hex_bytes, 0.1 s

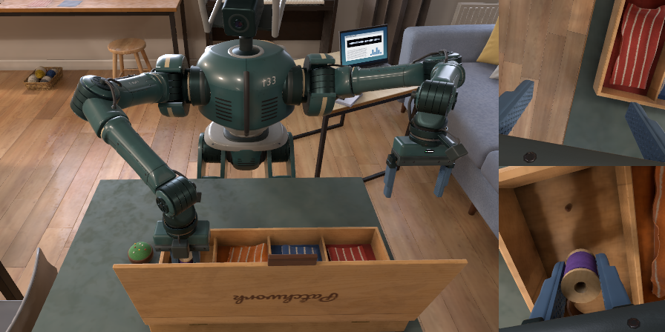R -138 694 523, 0 100 0, 100 0 1, 31. L 357 544 605, 0 98 -17, -100 0 -2, 100. Base. Camera 746, 0 62 79, 100 0 0

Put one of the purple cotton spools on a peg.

8007FF841800800800FFF80080080080080080016B800800800
